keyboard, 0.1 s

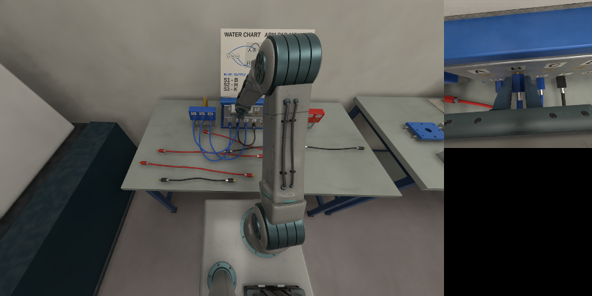R 100 588 648, 2 83 56, 100 0 -3, 18. Base. Head 0 55. Camera 1539, 0 82 57, 100 0 0

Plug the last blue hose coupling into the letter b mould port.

> w2 x18
